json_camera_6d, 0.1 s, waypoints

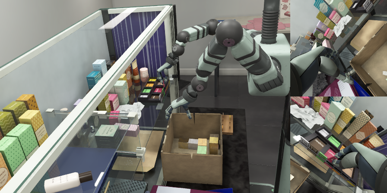R 106 -83 1682, 11 96 24, -96 4 29, 0, tips 12 32 105, 19 43 106, 3 44 105, -11 38 102. L 156 93 1347, 10 88 46, 96 2 -26, 81, tips 13 10 103, 18 -89 104, 3 -89 105, -11 -90 102. Base. Camera 1093, -11 -88 -46
{"right": {"position": [0.106, -0.083, 1.682], "rotation": [-0.271, 0.264, -0.925, -0.956, 0.035, 0.291], "gripper": 0.000, "thumb": [0.012, 0.032, 0.105], "index": [0.019, 0.043, 0.106], "middle": [0.003, 0.044, 0.105], "ring": [-0.011, 0.038, 0.102]}, "left": {"position": [0.156, 0.093, 1.347], "rotation": [0.243, -0.473, 0.847, 0.964, 0.025, -0.263], "gripper": 0.081, "thumb": [0.013, 0.010, 0.103], "index": [0.018, -0.089, 0.104], "middle": [0.003, -0.089, 0.105], "ring": [-0.011, -0.090, 0.102]}, "base": [0.000, 0.000, 0.000]}

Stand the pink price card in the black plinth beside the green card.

{"right": {"position": [0.107, -0.078, 1.685], "rotation": [-0.272, 0.264, -0.925, -0.956, 0.032, 0.290], "gripper": 0.000, "thumb": [0.014, 0.043, 0.101], "index": [0.017, 0.036, 0.103], "middle": [0.003, 0.041, 0.103], "ring": [-0.011, 0.038, 0.102]}, "left": {"position": [0.156, 0.093, 1.347], "rotation": [0.251, -0.476, 0.843, 0.962, 0.021, -0.274], "gripper": 0.081, "thumb": [0.013, 0.010, 0.103], "index": [0.018, -0.089, 0.104], "middle": [0.003, -0.089, 0.105], "ring": [-0.011, -0.090, 0.102]}, "base": [0.001, -0.001, 0.001]}
